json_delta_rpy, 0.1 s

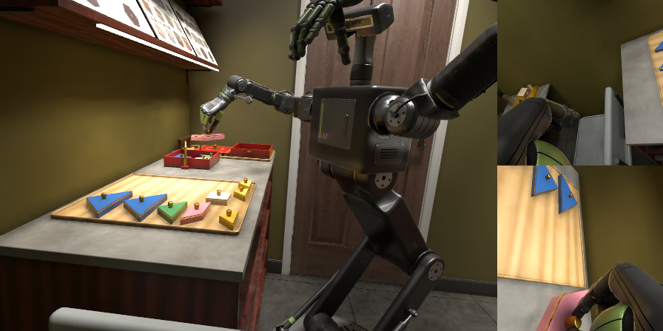R 372 -453 1051, 15 -31 -94, 90 43 0, 2, tips 15 34 124, 16 58 125, 7 45 63, -10 42 56, -21 42 51. L 342 253 1276, 0 0 -100, -100 0 0, 96, tips 15 12 123, 21 -106 124, 4 -106 125, -13 -107 122, -28 -104 102. Base. Camera 705 789 1196, -38 -90 -22, -93 38 4

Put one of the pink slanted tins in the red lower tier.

{"right": {"position": {"x": -0.7, "y": -21.1, "z": 0.4}, "rotation": {"roll": -0.1, "pitch": 0.2, "yaw": -3.6}, "grip": 0.00}, "left": {"position": {"x": -0.1, "y": -0.3, "z": 0.1}}}
